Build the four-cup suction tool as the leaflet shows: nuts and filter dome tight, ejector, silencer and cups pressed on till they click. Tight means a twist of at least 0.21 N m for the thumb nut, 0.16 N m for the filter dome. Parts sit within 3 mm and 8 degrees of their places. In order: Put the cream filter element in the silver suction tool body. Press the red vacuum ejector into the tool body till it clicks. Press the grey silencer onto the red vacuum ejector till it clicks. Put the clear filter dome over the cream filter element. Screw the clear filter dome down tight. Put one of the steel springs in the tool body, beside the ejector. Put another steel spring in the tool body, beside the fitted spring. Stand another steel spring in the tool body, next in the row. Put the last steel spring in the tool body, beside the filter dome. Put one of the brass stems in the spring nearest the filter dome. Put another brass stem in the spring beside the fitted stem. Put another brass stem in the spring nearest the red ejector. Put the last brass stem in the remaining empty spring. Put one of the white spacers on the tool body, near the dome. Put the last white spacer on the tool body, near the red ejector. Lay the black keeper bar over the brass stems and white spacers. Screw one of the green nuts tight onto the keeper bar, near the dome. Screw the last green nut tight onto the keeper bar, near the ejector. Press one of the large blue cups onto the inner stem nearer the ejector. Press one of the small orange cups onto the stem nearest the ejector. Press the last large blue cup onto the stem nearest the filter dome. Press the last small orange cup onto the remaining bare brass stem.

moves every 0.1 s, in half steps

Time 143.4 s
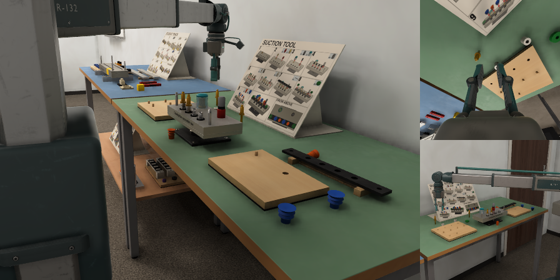C519 R505549583500600500476500403028e495492558

R513542564
R507534538
R503522514
R502512504
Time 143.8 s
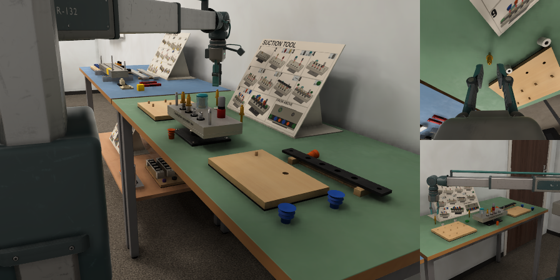C519 R506555589500600500477500403028e497498566

hold
hold
hold
R500506500
R503512501
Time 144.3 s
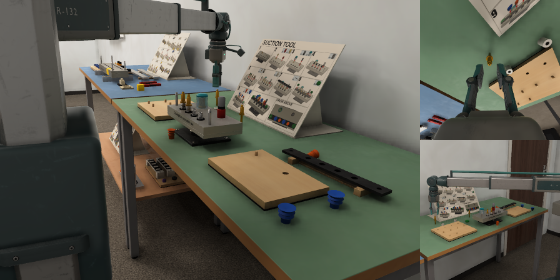C519 R506556589500600500477500403028e497498566

R503526501
R503536501
R502540499
R500538500
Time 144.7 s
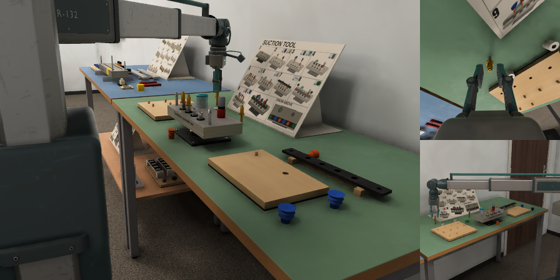C519 R507562589500600500477500403028e497503566

R500530500
R500522500
hold
hold
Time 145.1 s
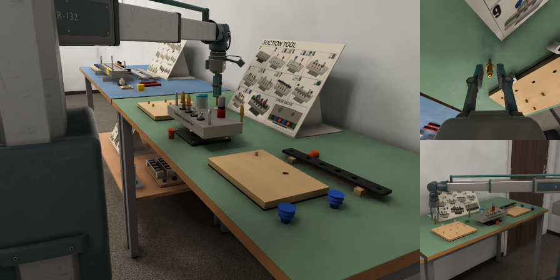C519 R507565589500600500477500403028e497507566

hold
R500500500500500500480
hold
hold
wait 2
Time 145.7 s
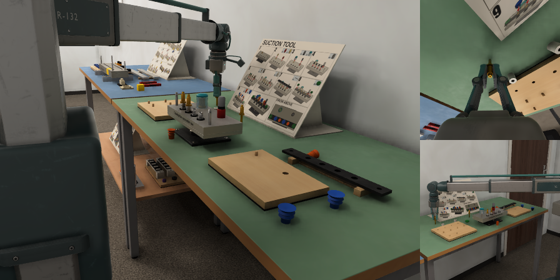C519 R507565589500600500477500403011e497507566

hold
R500492500
R499476498
R498454479
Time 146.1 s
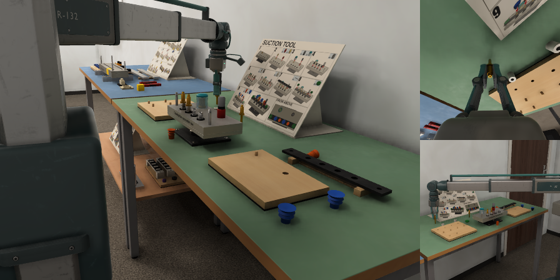C519 R507563589500600500477500403011e497506566

R495436450
R491428421
R489430399
R488438386
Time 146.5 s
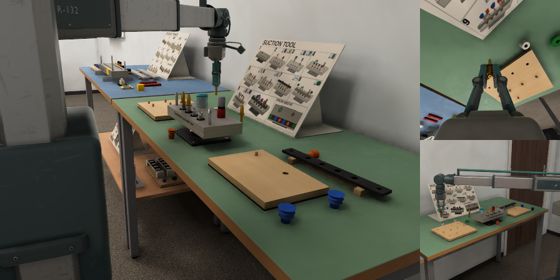C519 R505551575500600501477501403011e496496555

R488448377
R488452375
R487458373
R487462373
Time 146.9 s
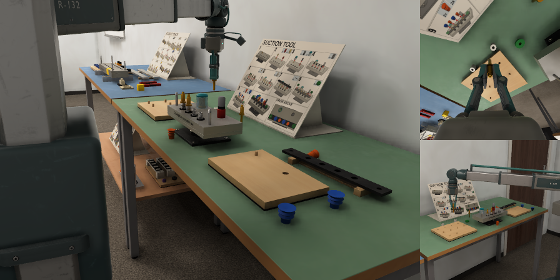C519 R503543553500600501477501403011e493488533

R486464372
R487468369
R487472369
R487474369
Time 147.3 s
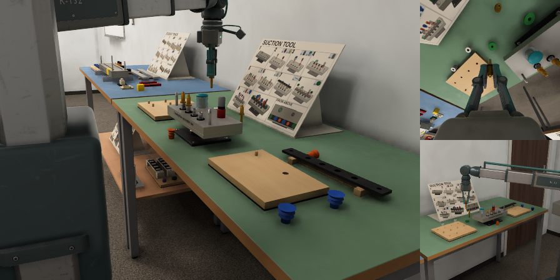C519 R501537531500600501477501403011e490483511

R487476369
R487480367
R485484368
R487488367
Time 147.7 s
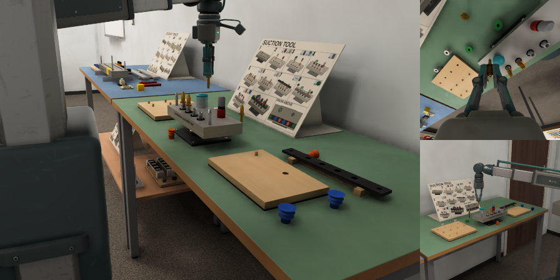C519 R498533507500600501477501403011e487480488

R487492367
R487498367
R487504367
R486514376
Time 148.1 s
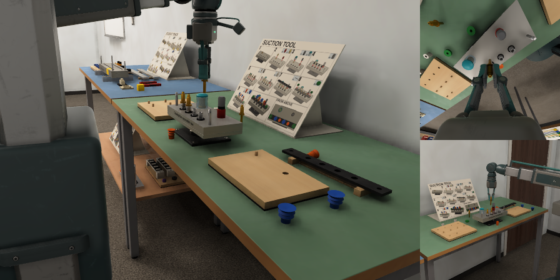C519 R496533484500600501477501403011e483480465

R487528391
R493538419
R495540452
R498530479
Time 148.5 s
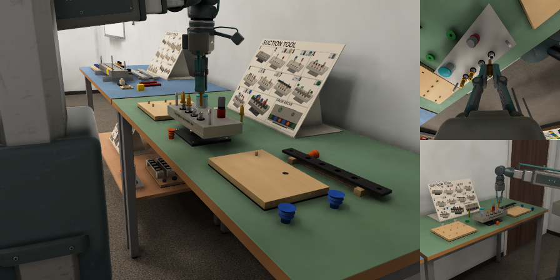C519 R495540470500600500477500403011e480485450

hold
hold
hold
R500504500
R499510498
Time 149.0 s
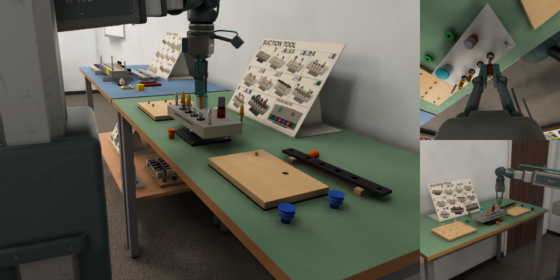C519 R495541470500600500477500403011e480486450

R499516498
R499522498
R498524501
R498526501
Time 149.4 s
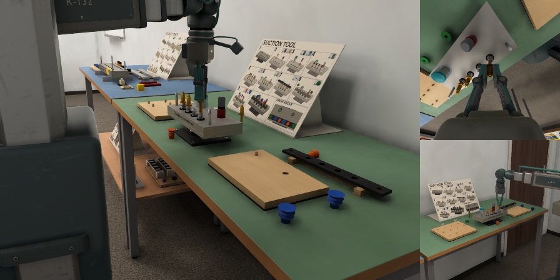C519 R494544470500600500477500403011e480489449

R500526500
R500526500
R500524500
R500522500
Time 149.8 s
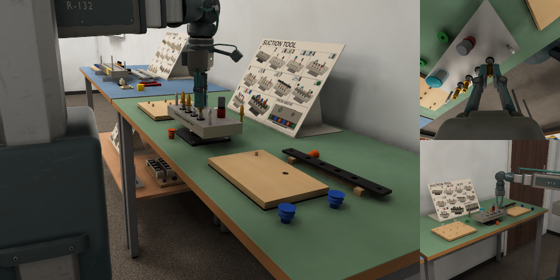C519 R494549470500600500477500403011e480493449

R500520500
R500514500
hold
hold
R500500500
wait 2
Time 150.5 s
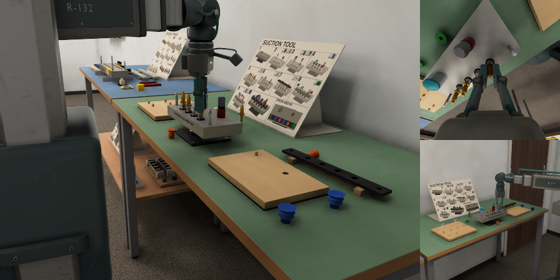C519 R494551470500600500477500403011e480495449

hold
R500500500500500500510
R500500500500500500509
hold
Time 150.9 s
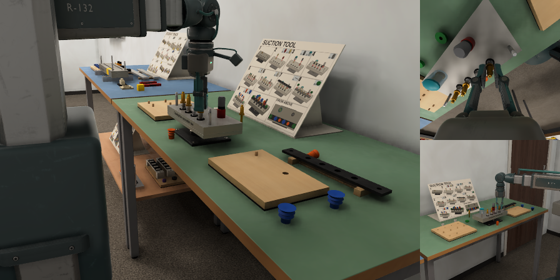C519 R494551470500600500477500403021e480495449

hold
hold
R500490500
R501478502
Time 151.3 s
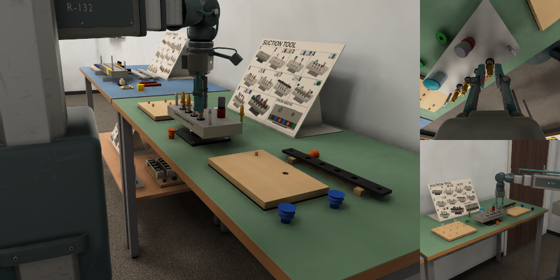C519 R494550470500600500477500403020e480495449

R504456505
R508440514500500500508
R523438536
R538450562
